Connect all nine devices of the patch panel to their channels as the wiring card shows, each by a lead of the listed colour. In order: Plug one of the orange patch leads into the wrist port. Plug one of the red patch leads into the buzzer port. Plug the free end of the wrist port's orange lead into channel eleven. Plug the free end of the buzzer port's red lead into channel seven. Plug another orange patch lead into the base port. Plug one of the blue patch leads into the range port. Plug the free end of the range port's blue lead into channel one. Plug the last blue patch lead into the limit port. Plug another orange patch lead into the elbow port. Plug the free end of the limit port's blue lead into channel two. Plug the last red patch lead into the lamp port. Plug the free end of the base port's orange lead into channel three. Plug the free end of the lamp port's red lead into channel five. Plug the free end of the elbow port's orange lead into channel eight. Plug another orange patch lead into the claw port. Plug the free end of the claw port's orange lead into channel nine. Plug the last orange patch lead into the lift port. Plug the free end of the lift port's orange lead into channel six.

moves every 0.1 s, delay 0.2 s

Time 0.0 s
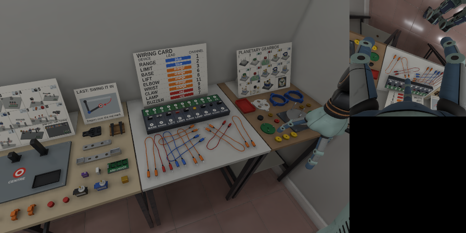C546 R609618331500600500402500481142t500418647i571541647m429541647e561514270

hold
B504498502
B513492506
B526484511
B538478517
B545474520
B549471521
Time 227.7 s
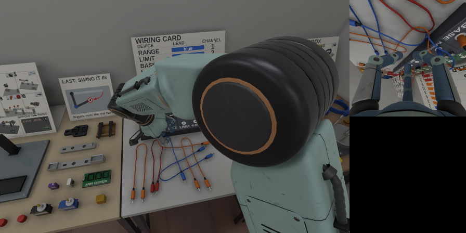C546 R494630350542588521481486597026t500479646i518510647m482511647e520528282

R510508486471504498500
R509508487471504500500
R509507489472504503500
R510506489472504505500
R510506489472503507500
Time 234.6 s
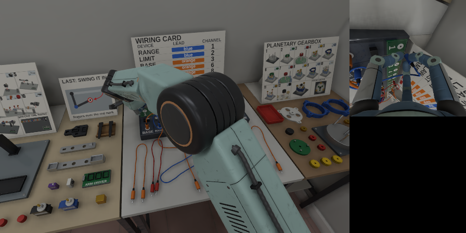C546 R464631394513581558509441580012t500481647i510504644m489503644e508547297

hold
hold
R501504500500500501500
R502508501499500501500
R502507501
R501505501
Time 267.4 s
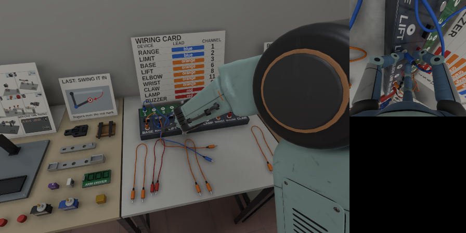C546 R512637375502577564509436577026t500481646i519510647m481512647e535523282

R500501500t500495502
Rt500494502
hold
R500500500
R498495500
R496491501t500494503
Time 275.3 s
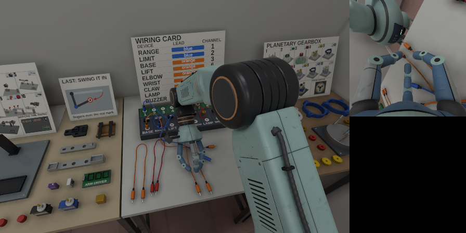C546 R518640321516563424490578562027t500479647i518511647m481511647e529543304

hold
hold
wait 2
R501502491499498499500t500503499i496497498m504498498
R503504482497495499500t500506497i492495496m508495496
R503504479496494499500t500502499i497498499m503498499
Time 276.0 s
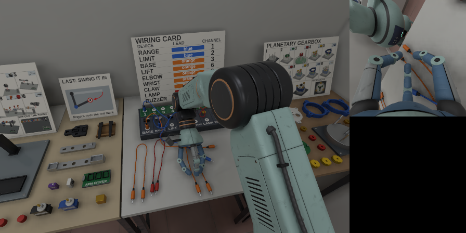C546 R518642320515560422489580559027t500479647i518511647m481511647e530546307

R503505481497495499500t500504499i495497498m506497498
R503508487498497499500t500506498i493495497m508496497
R502510492i492495496m508495496
R501509496t500496502i506503503m494503503
R500507498m491505504
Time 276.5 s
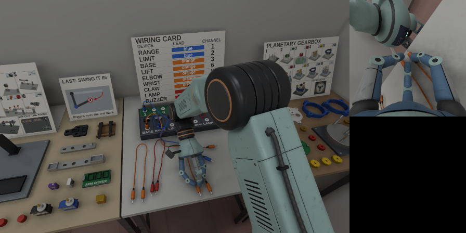C546 R520645310522556420485583554011t500485645i511507644m489506644e527545305

R500506499t500494503i511510506m489509506
Ri508509504m495505502
R501502500m496505502
Ri506507503m495506502
R500502500i506508503m495507503
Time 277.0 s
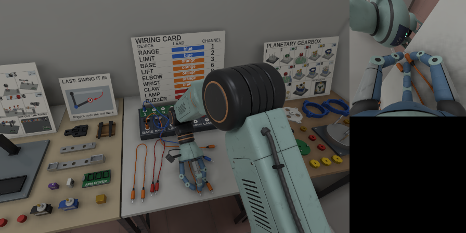C546 R520648309523555420485583553018t500481647i514506645m485506645e527546306

Ri506509503
Ri506510503m495508503
Rm494508503
Ri492498501m508497501
Ri483493491m517492491
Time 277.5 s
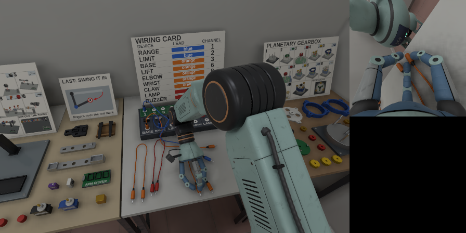C546 R520647309523555420485583554019t500481647i515506646m485507646e527546306

hold
Ri487497492m513496491
Ri489501495m512500494
Rm512502495
Rm512501495
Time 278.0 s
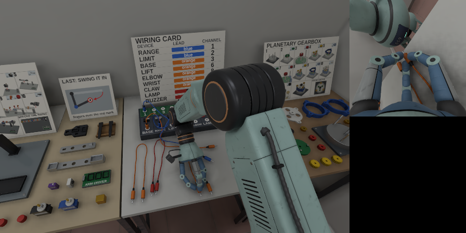C546 R520648309523556420485583554012t500481647i511501644m488501644e527547306

hold
hold
hold
R500495501501500500500
R500489502503500500500
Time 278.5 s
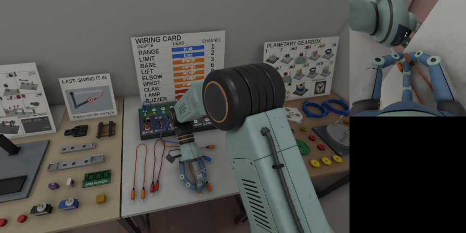C546 R520648309523556420486583554013t500481647i512503644m488503644e527547306

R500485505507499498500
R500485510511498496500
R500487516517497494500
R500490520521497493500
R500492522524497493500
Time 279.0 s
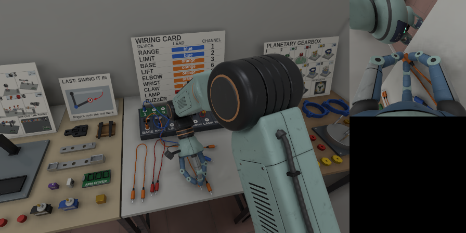C546 R520642313527565429488576564013t500481647i512503644m488503644e528541301

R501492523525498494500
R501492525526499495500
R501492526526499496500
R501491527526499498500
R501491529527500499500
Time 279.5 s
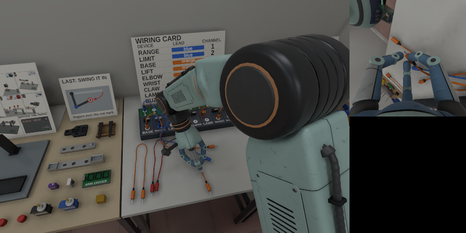C546 R521638327538586465492540591007t500481647i507503642m494504642e529530290

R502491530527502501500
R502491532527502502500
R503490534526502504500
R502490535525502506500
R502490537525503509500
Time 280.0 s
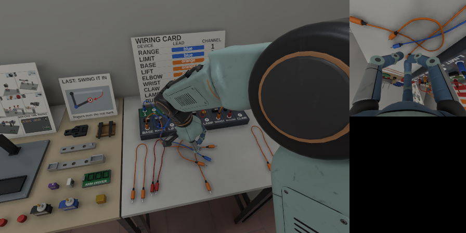C546 R522633345538592510495491599006t500481647i506503642m494503642e533522280

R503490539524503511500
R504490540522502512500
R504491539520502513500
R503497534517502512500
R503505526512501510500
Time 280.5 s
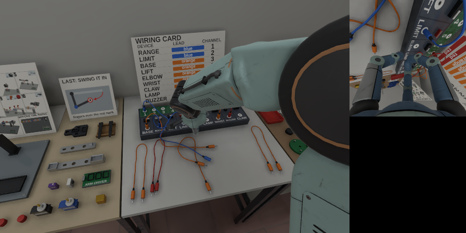C546 R523627367522585547506450587006t500481647i506503642m494503642e537519276

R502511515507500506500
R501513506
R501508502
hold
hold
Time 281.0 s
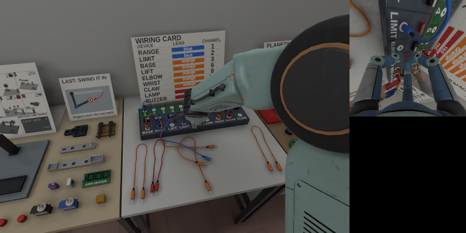C546 R523631377513579560514439578006t500481647i506503642m494503642e538521280

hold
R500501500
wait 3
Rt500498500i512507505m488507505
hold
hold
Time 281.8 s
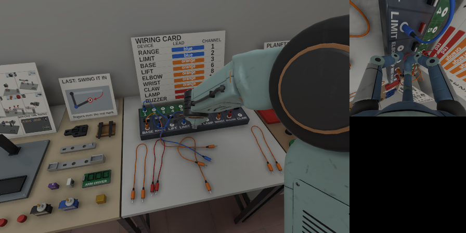C546 R524631377513579560514439578006t500481647i506503642m494503642e538521280

hold
Ri502501500
hold
R499495496499498497500m499500500
R497487490498495491500
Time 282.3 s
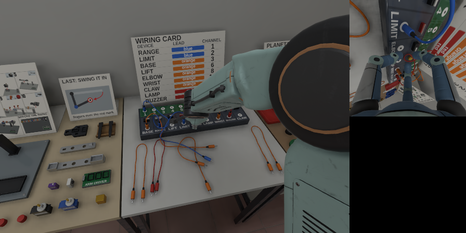C546 R524631377513579560514439578025t500479647i518510647m483510647e538521280

R495482484497492485500
R494480480494489480500
R493481479491488479500
R493485479489488479500
R493489480487489480500
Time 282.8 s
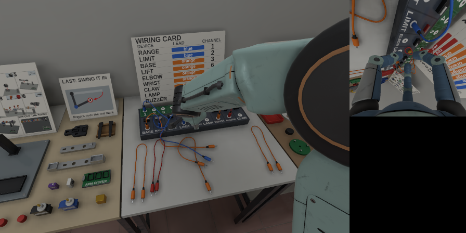C546 R522623370524579557487445582026t500479647i518510647m482510647e538518275

R493492480485489481500
R494496481484489481500
R494499482483490482500
R493501482481491484500
R494504483480491485500
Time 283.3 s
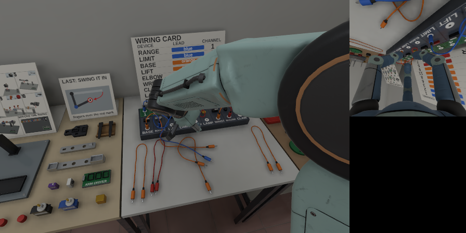C546 R518618358542580543453478586026t500479647i518510647m482510647e535518272

R495506484478491486500
R494509485478492487500
R494511485477493488500
R495513485477493489500
R495514486476494490500
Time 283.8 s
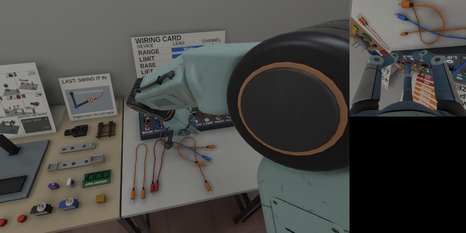C546 R515621348558579520439526575026t500479647i518510647m482510647e527523279

R495515487476495491500
R495517487476495492500
R496519487475495493500
R497521488475496494500
R498523489478498495500
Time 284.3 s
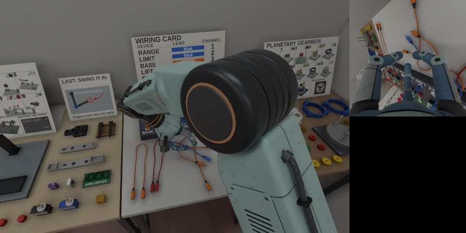C546 R513629340570571492440565547026t500479647i518510647m482510647e517534289

R500524491483498497500
R502522494490499498500
R503515496495500499500
R501507499498500500500
hold
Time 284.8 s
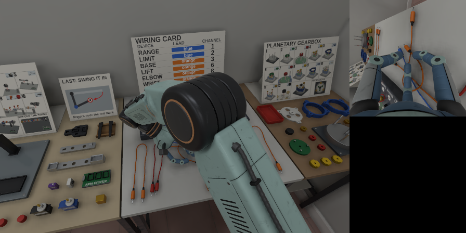C546 R513641334575560474443580521026t500479647i518510647m482510647e510547298

R500500500
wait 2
R509502497500503500500t500503499i497499499m504498499
R518504495500505500500t500506498i493496497m508496497
R521504495500506500500t500502499i497499499m503498499
R519504495500506500500t500505498i494497497m506497497
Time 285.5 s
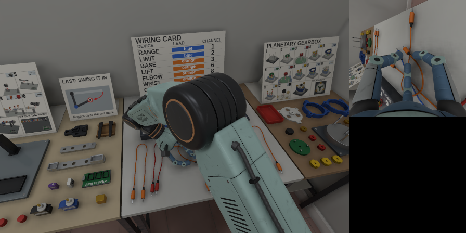C546 R516642333574560471444580522023t500480646i517510646m483510647e511548299

R514507496500504500500t500498502i503502502m496502502
R508510498
R504510499
R501507499t500499500i502501501
R500504500
